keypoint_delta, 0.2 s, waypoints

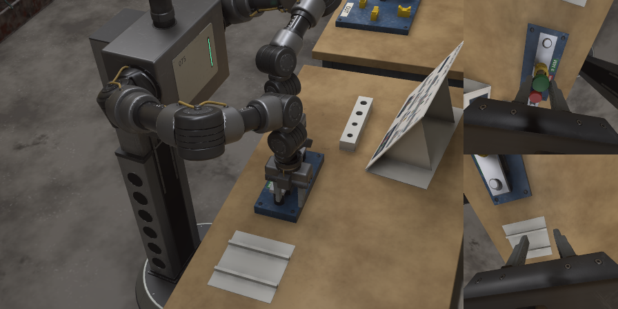R 43 1123 1077, 0 100 0, 92 0 -39, 50. L 45 1121 1276, 0 100 0, -92 0 40, 33. Base. Camera 1304, -6 66 75, 100 10 0

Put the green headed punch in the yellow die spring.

R500500500 L499508500531500487470500513 B500500500
